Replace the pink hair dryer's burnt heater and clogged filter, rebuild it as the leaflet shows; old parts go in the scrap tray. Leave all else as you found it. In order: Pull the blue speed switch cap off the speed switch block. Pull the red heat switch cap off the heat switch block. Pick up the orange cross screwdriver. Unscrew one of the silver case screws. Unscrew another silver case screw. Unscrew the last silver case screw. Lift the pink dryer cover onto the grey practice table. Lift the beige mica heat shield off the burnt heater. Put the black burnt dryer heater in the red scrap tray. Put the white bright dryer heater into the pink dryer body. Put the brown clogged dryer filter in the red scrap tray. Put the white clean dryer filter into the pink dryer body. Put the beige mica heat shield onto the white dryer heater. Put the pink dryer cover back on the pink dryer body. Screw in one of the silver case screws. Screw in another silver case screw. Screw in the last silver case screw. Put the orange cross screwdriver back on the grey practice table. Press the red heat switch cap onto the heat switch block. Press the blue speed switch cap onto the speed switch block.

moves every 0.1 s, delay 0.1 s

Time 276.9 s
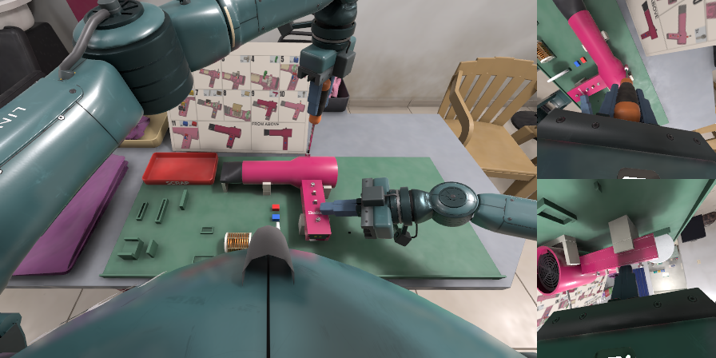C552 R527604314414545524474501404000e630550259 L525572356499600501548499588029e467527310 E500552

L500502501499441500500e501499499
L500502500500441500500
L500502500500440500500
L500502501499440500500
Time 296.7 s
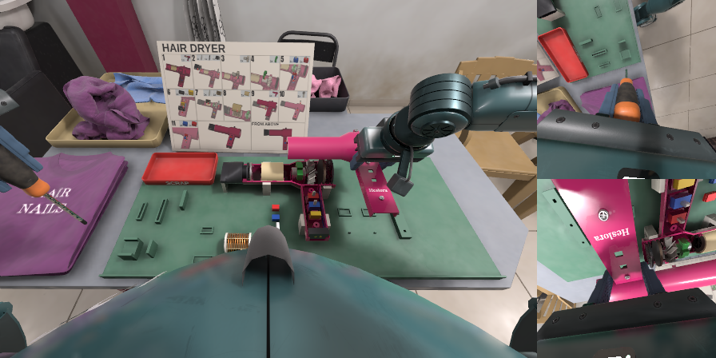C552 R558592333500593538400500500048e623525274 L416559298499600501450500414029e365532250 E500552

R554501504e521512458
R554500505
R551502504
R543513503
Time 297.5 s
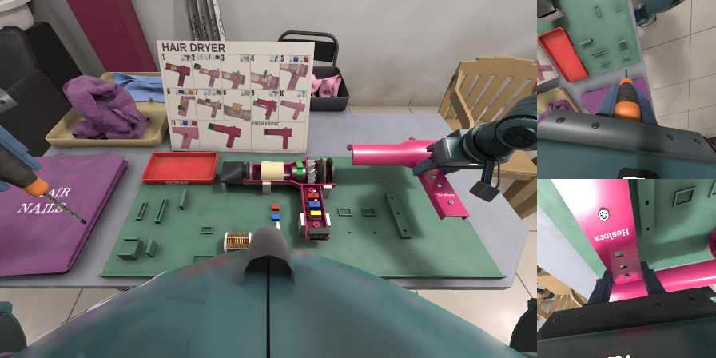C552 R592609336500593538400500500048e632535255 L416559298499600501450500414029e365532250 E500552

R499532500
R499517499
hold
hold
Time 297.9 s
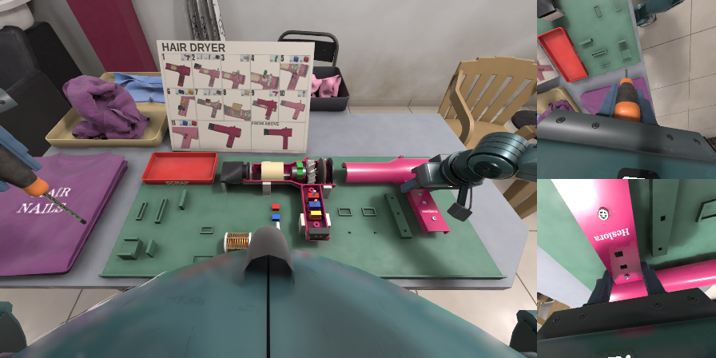C552 R592617336500593538400500500048e631536258 L416559298499600501450500414029e365532250 E500552

hold
R500500500
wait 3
R500503501
R501507502501500499500
R501511501
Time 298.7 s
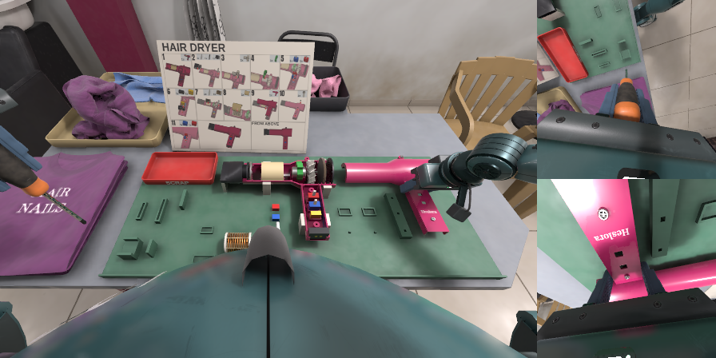C552 R592619336500592538400500500048e631536259 L416559298499600501450500414029e365532250 E500552

R500511500500500500500
R500507499
R500502500
hold
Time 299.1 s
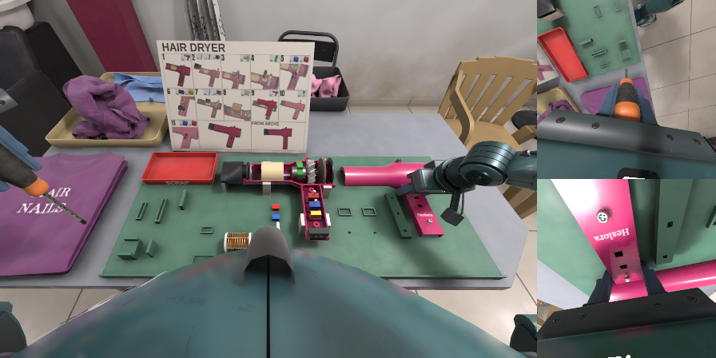C552 R592622337500592538400500500048e630537260 L416559298499600501450500414029e365532250 E500552

hold
R500501500500500500514
hold
hold
hold
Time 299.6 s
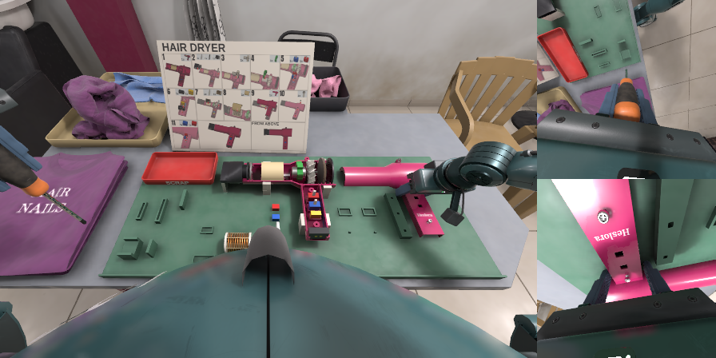C552 R592622337500592538400500500061e630537260 L416559298499600501450500414029e365532250 E500552

R500494500
R500482500
R500472501
R499467501
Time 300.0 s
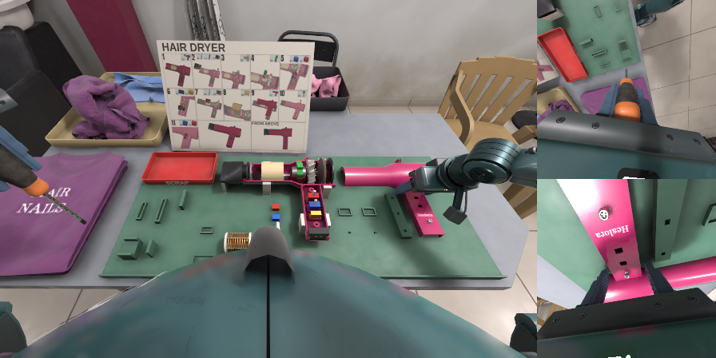C552 R592617336500592538400500500062e631536257 L416559298499600501450500414029e365532250 E500552

R495469501499498499503
R488473502497494499500
R480480503495489498500
R473486504494486497500
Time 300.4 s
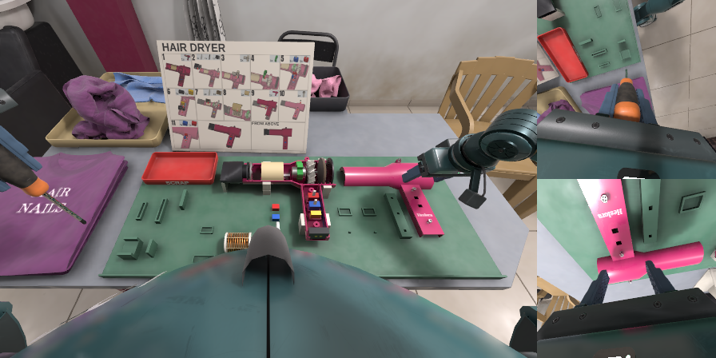C552 R588604337499593536400501494065e631534259 L416559298499600501450500414029e365532250 E500552

R469489505493484497500e490488528
R468490504493483497500e487486530
R469490504493483497500
R469490504493483497500
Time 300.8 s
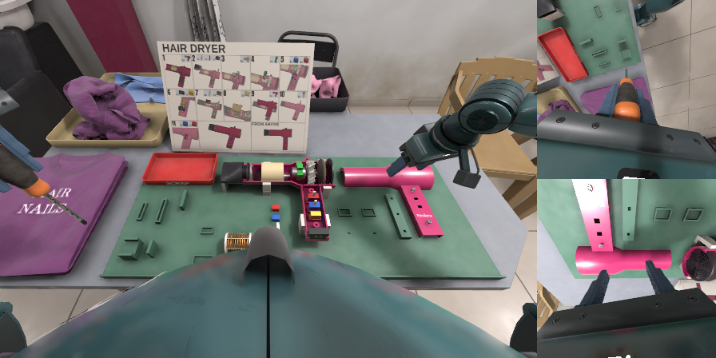C552 R574600339496597524406504467065e625529271 L416559298499600501450500414029e365532250 E500552

R468490504493483497500
R468490504493483497500
R469490503492483497500
R469490504493483497500
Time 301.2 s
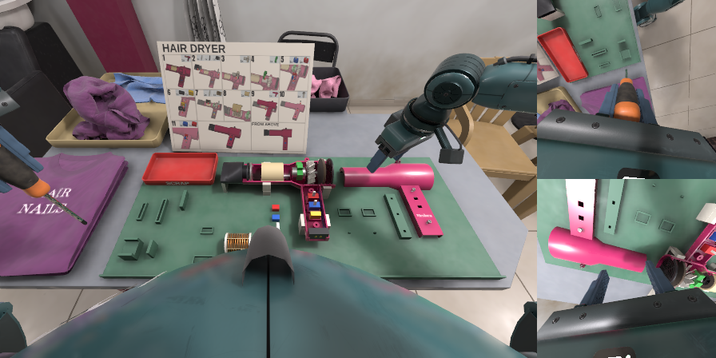C552 R562596340496599514416504446065e617525284 L416559298499600501450500414029e365532250 E500552

R469492504493483497500e474491527
R469494503493483497500e472491526
R467495503494483497500e472495524
R464497503497483499500e472497522
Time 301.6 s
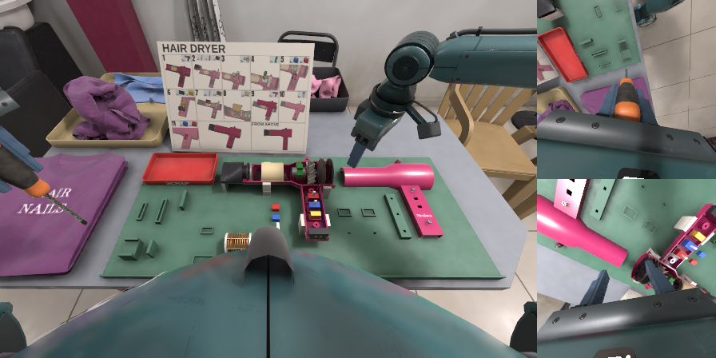C552 R546592342499600501435501424065e605522295 L416559298499600501450500414029e365532250 E500552

R461499503499482500500
R460501504500482500500
R459504503500482500500
R458505503500481500500
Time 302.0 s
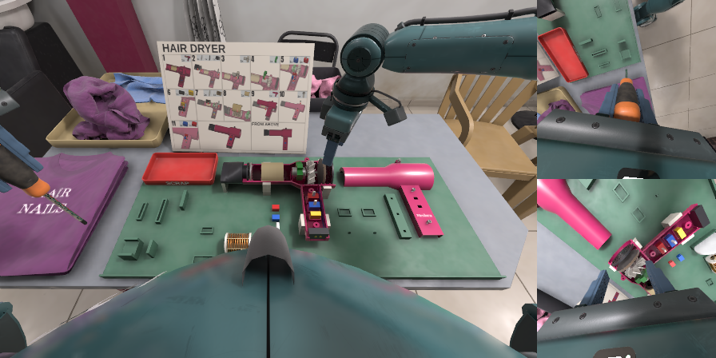C552 R529593343500600500458500409065e592523304 L416559298499600501450500414029e365532250 E500552

R458505502501481500500e465502516
R458505502501481500500e465503514
R459506503500482501500e465505512
R461508503500482501500
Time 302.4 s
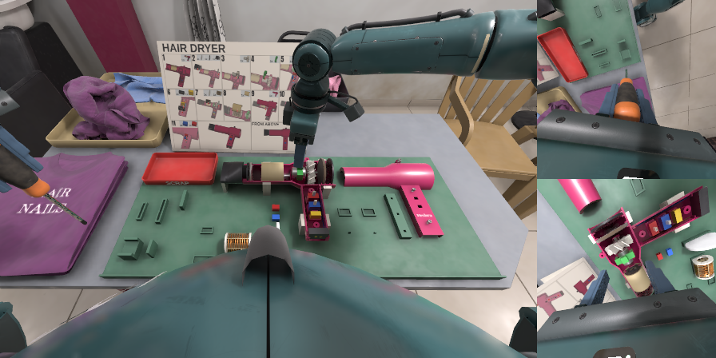C552 R511595344500600500485500401065e577524311 L416559298499600501450500414029e365532250 E500552

R469512502501485500500
R481519501501492500500
R492519500500497500500
R497510500
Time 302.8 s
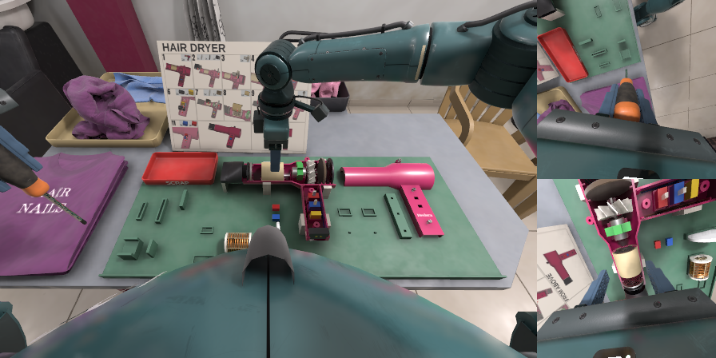C552 R502601344500600500499500400065e568529313 L416559298499600501450500414029e365532250 E500552

hold
hold
hold
hold
R500508500500500501500
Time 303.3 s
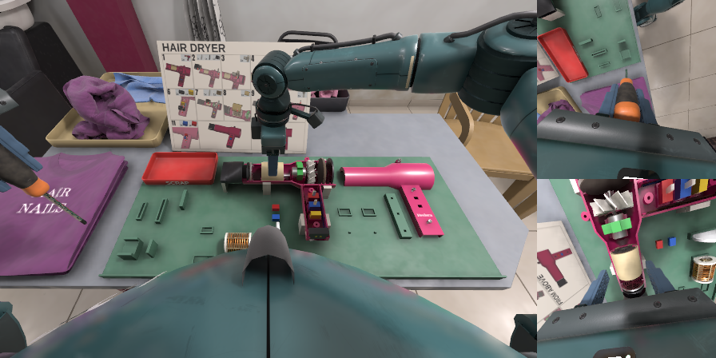C552 R501602344500600500500500400065e567529313 L416559298499600501450500414029e365532250 E500552

R499517499501500501500
R500520499
R500518500
R500511500
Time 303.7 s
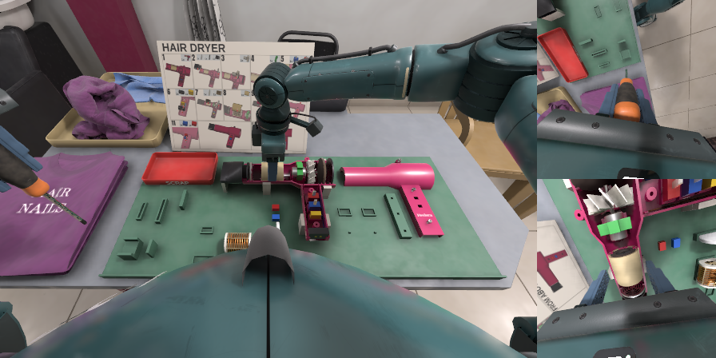C552 R501609344499600501500501400065e567534313 L416559298499600501450500414029e365532250 E500552

hold
hold
R500500500500500500460
R500500500500500500460
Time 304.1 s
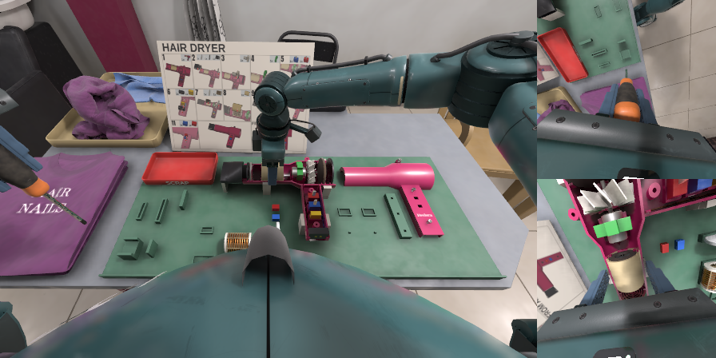C552 R501611344499600501500501400062e567534313 L416559298499600501450500414029e365532250 E500552

R500500500500500500460
R500499500500500500460
R500500500500500500490e499497500
R500500500500500500490e499497500
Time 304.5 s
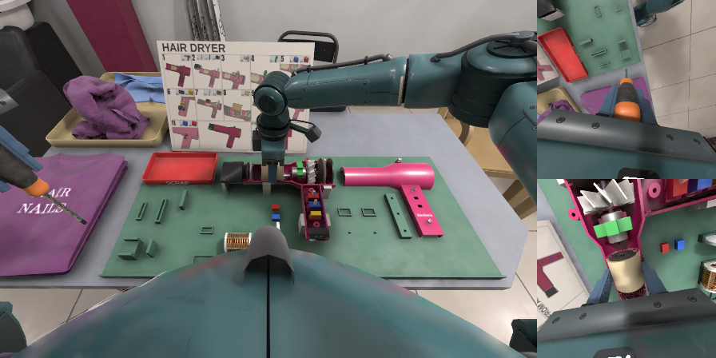C552 R501611344499600501500501400050e567534313 L416559298499600501450500414029e365532250 E500552

R500500500500500500490e499497500
Re500500500
hold
hold
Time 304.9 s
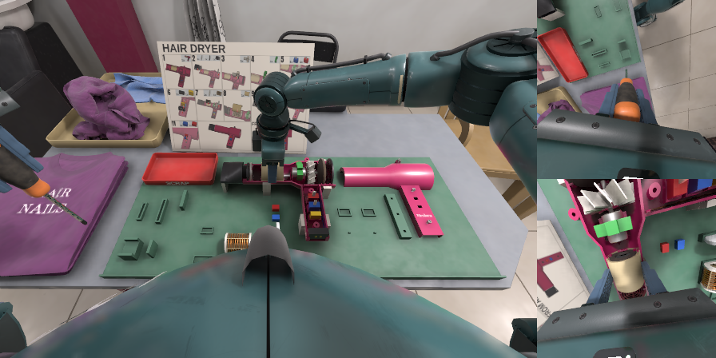C552 R501611344499600501500501400050e567534313 L416559298499600501450500414029e365532250 E500552

hold
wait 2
R500488500
R499477499
R495473494
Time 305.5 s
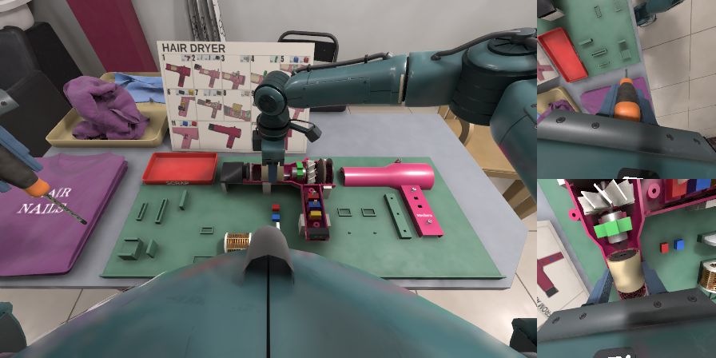C552 R501607344499600501500501400050e567531313 L416559298499600501450500414029e365532250 E500552

R491477487
R482486475e491488500
R474495464e484492501
R471504460e482496501
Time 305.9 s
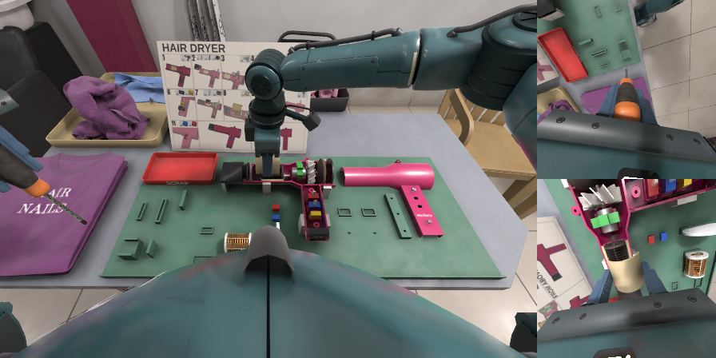C552 R495600336499600501500501400050e564526313 L416559298499600501450500414029e365532250 E500552

R473511463e479503502
R483528477e485512502
R493541490
R499541498
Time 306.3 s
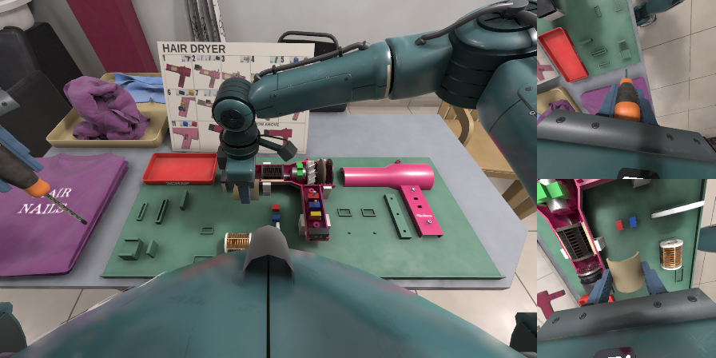C552 R486610323499600501500501400050e557531314 L416559298499600501450500414029e365532250 E500552

R500530500
R501516500
R500505500
hold
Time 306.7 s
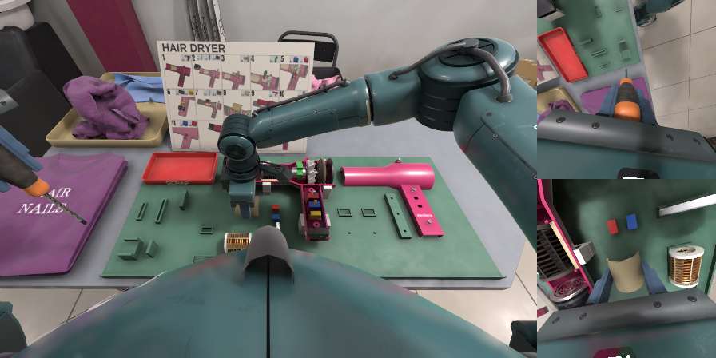C552 R486619323499600501500501400050e556536314 L416559298499600501450500414029e365532250 E500552

hold
hold
R501506500
R502511500499500499500
R502513500
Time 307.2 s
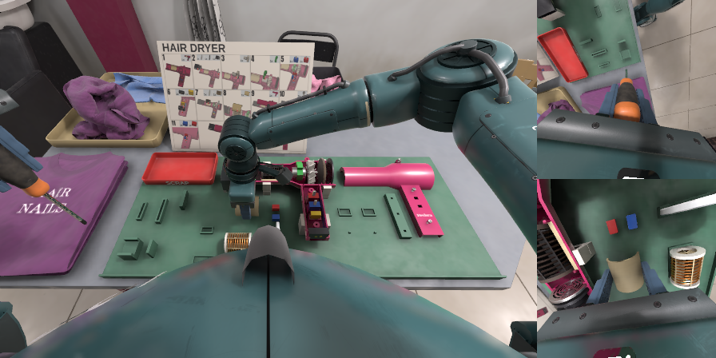C552 R486621323500600500500500400050e556538314 L416559298499600501450500414029e365532250 E500552

R500510500
R500505500
R500502500
R500502500500500500500
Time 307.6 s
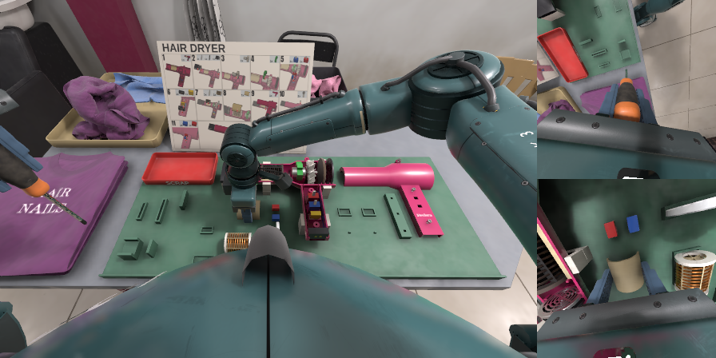C552 R486623323500600500500500400050e555539314 L416559298499600501450500414029e365532250 E500552

hold
R500502500500500500514
hold
hold
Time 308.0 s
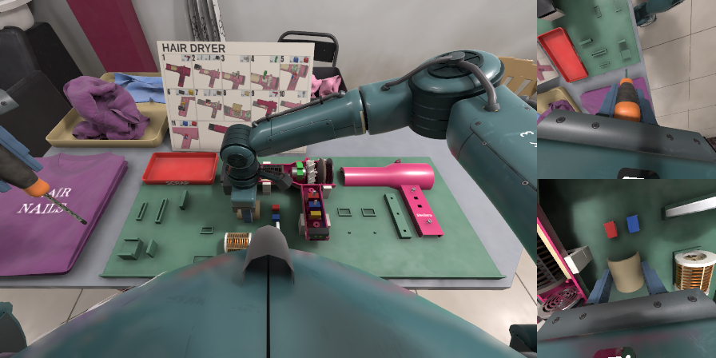C552 R486623324500600501500501400060e555539314 L416559298499600501450500414029e365532250 E500552

hold
R500499497
R500489497e500490501
R500477500
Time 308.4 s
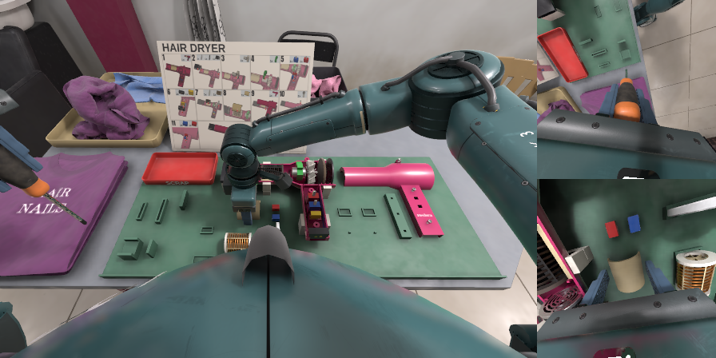C552 R486623323500600500500500400064e555538314 L416559298499600501450500414029e365532250 E500552

R500469501
R500466500
R500466500
R500467500
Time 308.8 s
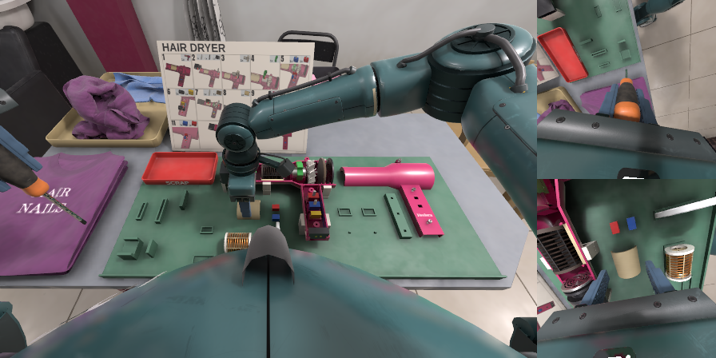C552 R486608323500600501500501400064e558530314 L416559298499600501450500414029e365532250 E500552

R502473504499502500500e505483498
R503480506499504500500
R504488506500510500500
R504493506500516500500
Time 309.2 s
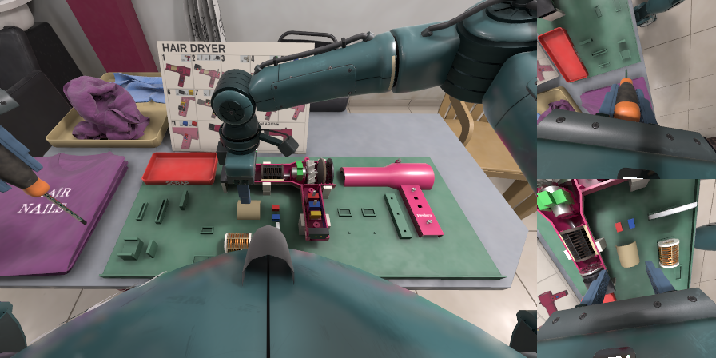C552 R487599325500600500495500400064e560525313 L416559298499600501450500414029e365532250 E500552

R505496506500518500500
R505498507500519500500
R505499508500519500500
R506499509500519500500
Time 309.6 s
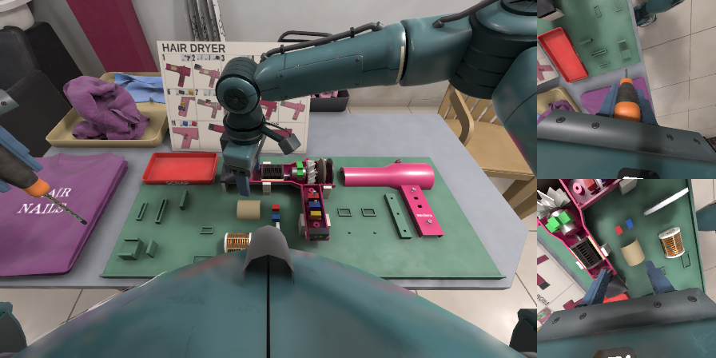C552 R489597328500600500465500406064e561524313 L416559298499600501450500414029e365532250 E500552

R506499509500519500500
R506499509500519500500e503496499
R506500508500518500500e503495499
R506499508500518500500
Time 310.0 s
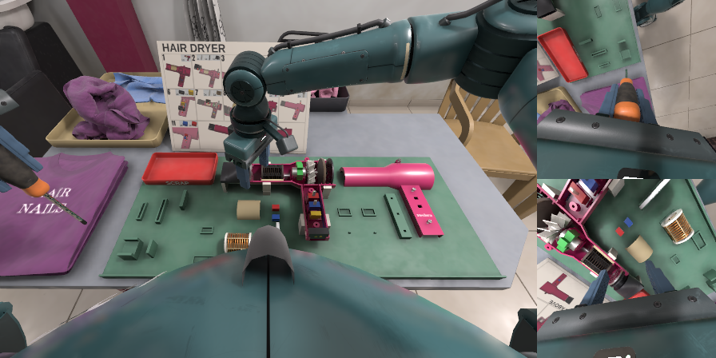C552 R492597332500600500440500420064e563523313 L416559298499600501450500413029e365532250 E500552

R506499509500519500500
R506500509500519500500
R506500509500518500500
R506500508500518500500
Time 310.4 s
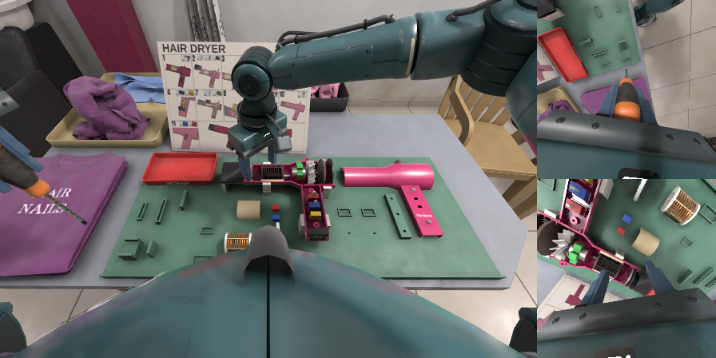C552 R494597335500600500422500437064e564523313 L416559298499600501450500414029e365532250 E500552

R506500508500519500500
R506499509500519501500e503496499
R506499509500518501500
R506499508501518500500
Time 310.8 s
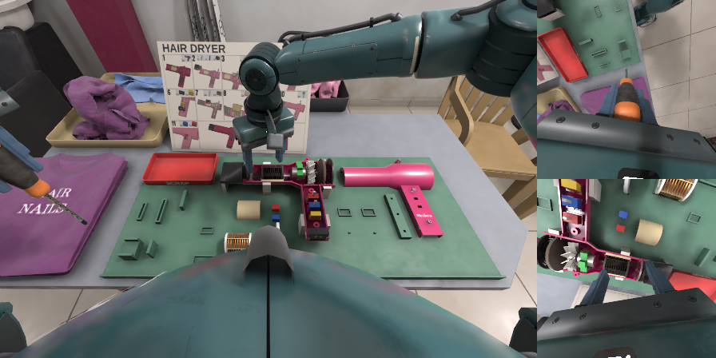C552 R497597339499600500408499462064e566522312 L416559298499600501450500414029e365532250 E500552

R506501508500519500500
R505502508500519500500
R504503506500517500500
R504505505500515500500
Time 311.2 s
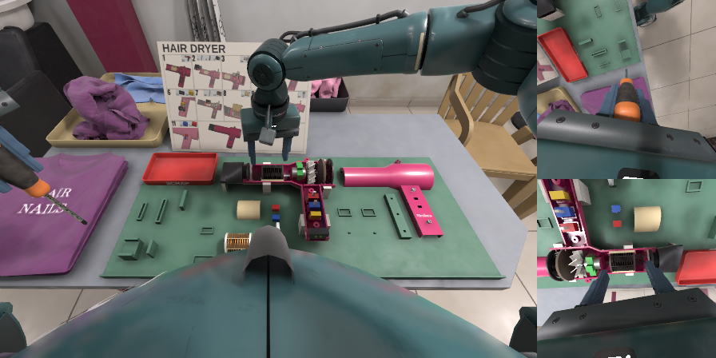C552 R499597342499600500401499489064e566523312 L416559298499600501450500414029e365532250 E500552

R504511505500509500500
R503516504500503500500
R501512502
hold
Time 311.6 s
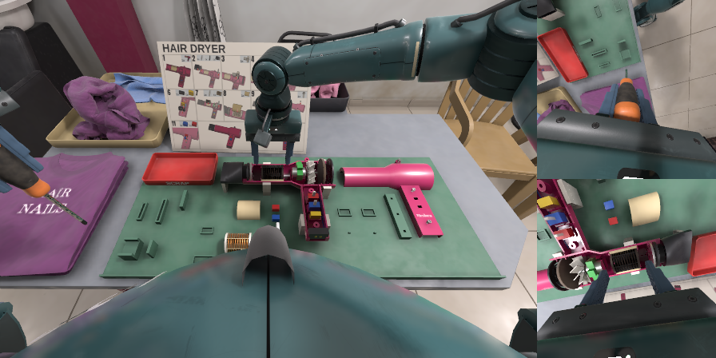C552 R501602344499600500400499500064e566526313 L416559298499600501450500414029e365532250 E500552

R500501500
hold
hold
hold
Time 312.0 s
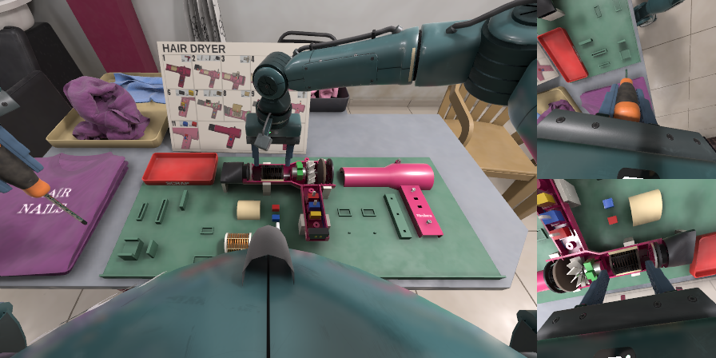C552 R501603344499600500400499500064e566526313 L416559298499600501450500414029e365532250 E500552

R501507500500500499500e497499500
R501515500
R501518500
R501517500
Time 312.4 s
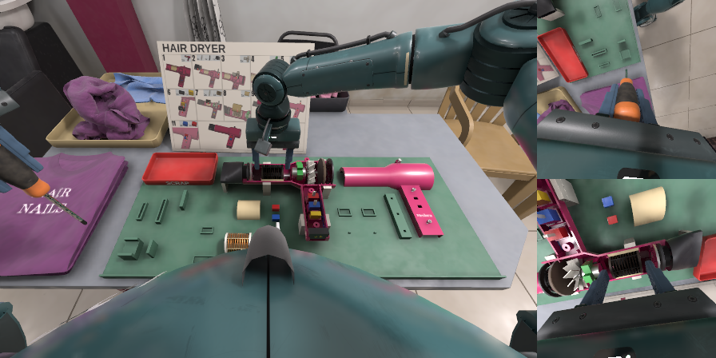C552 R501608344500600500400500500064e565527313 L416559298499600501450500414029e365532250 E500552

R500510500
hold
R500500500
R500500500500500500460
R500500500500500500460
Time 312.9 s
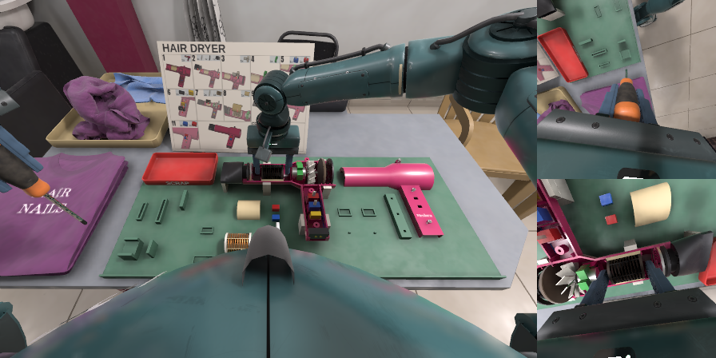C552 R501610344500600500400500500064e565529313 L416559298499600501450500414029e365532250 E500552

R500500500500500500460
R500500500500500500460
R500500500500500500490
R500500500500500500490
R500500500500500500490
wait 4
R500488500
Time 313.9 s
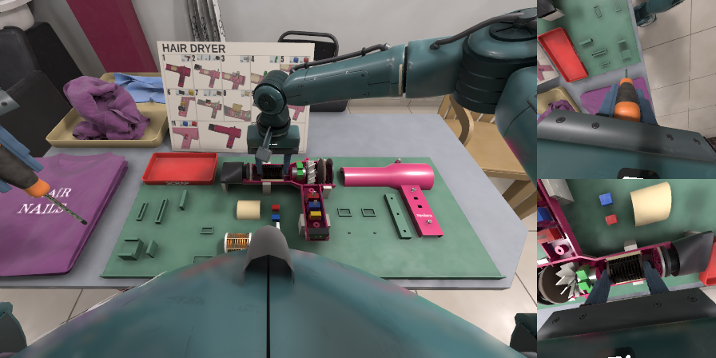C552 R501610344500600500400500500054e565529313 L416559298499600501450500414029e365532250 E500552

R500476500
R499470500
R496470500501499500500
R488475501504496501500e494484498
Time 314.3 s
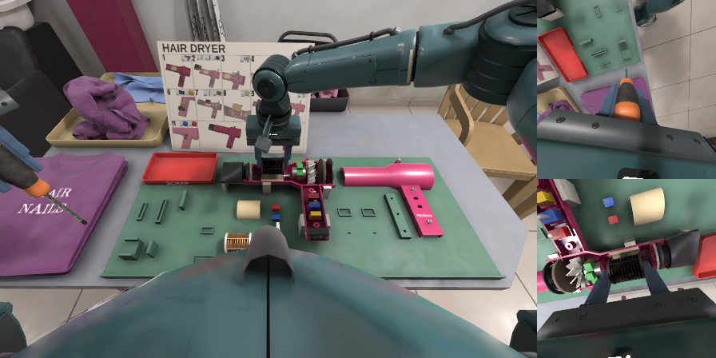C552 R500599344500600501400500499054e566524312 L416559298499600501450500414029e365532250 E500552

R479482502507492503500e491486498
R472488503510488504500
R468492504511487504500
R467494504511487504500
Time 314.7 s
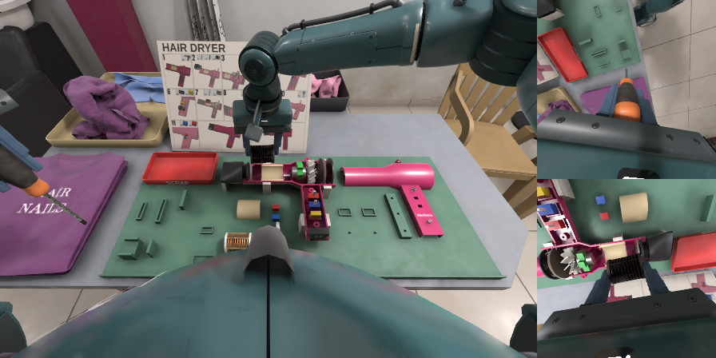C552 R489593345494599514401496484054e561519312 L416559298499600501450500414029e365532250 E500552

R467496504511487504500
R467498504511487505500
R467500505512487505500e483500500
R467503506512487504500e481502500
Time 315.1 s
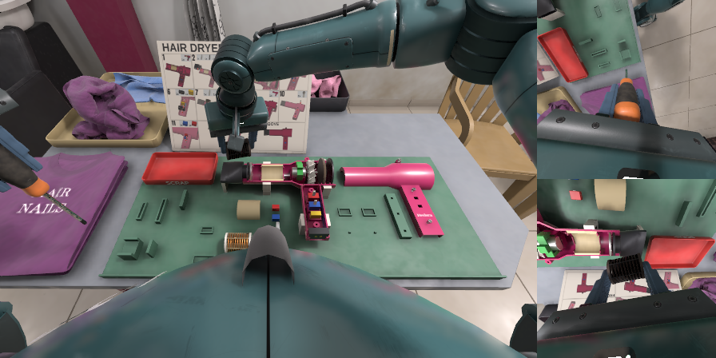C552 R477592347485595526406494466054e554519312 L416559298499600501450500414029e365532250 E500552

R468505507511487504500e483505500
R469508507511487505500e485507500
R470510508511487505500
R470512508511487504500
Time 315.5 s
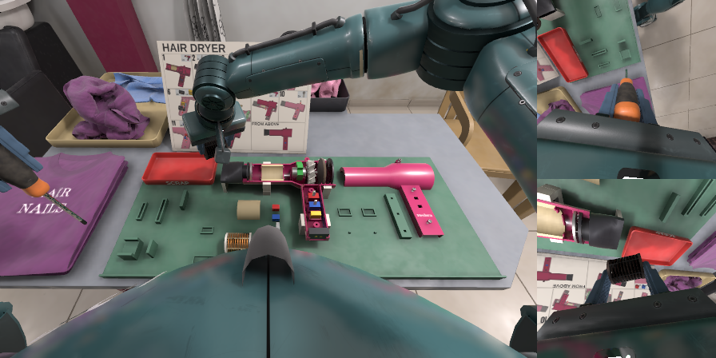C552 R461595350471588539416496446054e546523312 L416559298499600501450500414029e365532250 E500552

R472514507511487504500
R478520505509490503500
R485527504505494502500
R493533502e490520499
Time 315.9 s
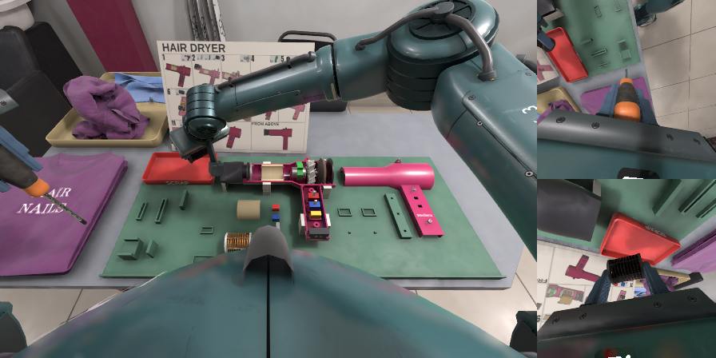C552 R451604353461581544425500433054e540531312 L416559298499600501450500414029e365532250 E500552

R499535501501500501500e492520499 Le500499499
R500528500
R500518499500500500500
R501510499
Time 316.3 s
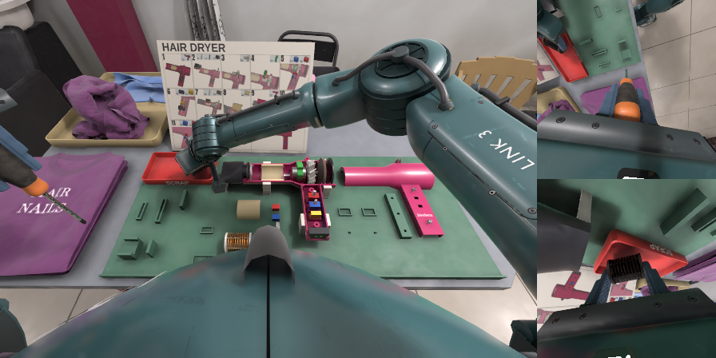C552 R451615353461580545425500433054e538538312 L416559298499600501450500414029e365531250 E500552

hold
hold
R500502500500500499510
hold
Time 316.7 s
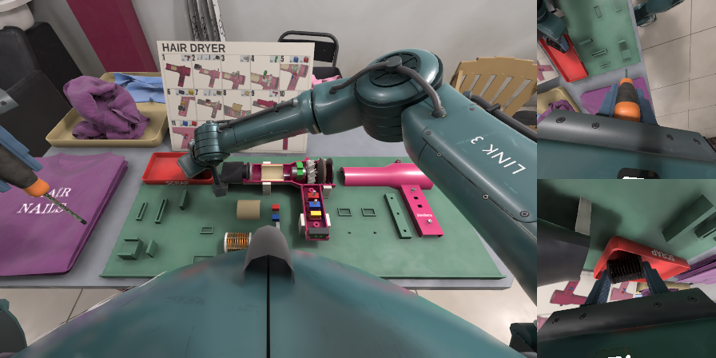C552 R451616353460580544426500433057e538538312 L416559298499600501450500414029e365531250 E500552

R500501500
hold
R500493500
R500481500
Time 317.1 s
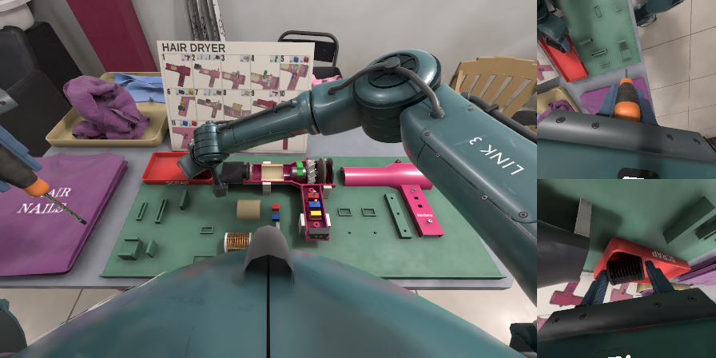C552 R451616353461581544426501433064e538538312 L416559298499600501450500414029e365531250 E500552

R501472500
R501468499e506476500
R504471495498502500500
R508478490495506499500
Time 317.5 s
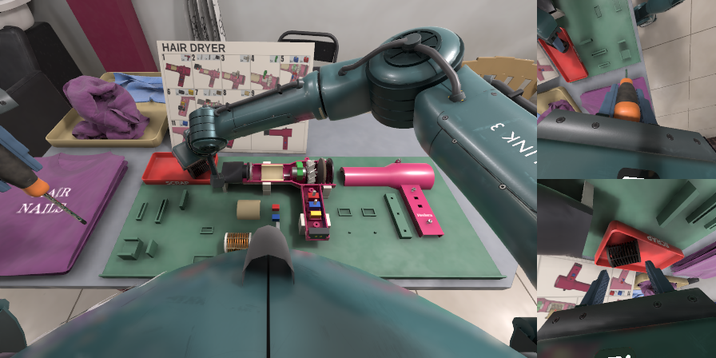C552 R451604352461581544425501433064e540529312 L416559298499600501450500414029e365531250 E500552

R512485484492510497500
R516490479490512496500
R517494476488513496500
R518496475488513496500
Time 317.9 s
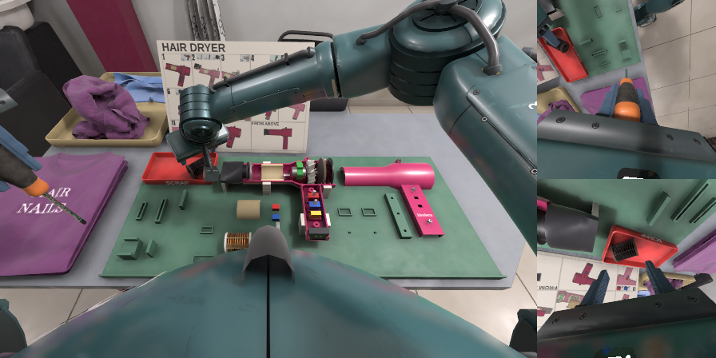C552 R458598344472588538415496448064e543524312 L416559298499600501450500414029e365531250 E500552

R518498474488513496500e504490499
R518499474488513496500
R519502469489513496500
R521506462489513496500
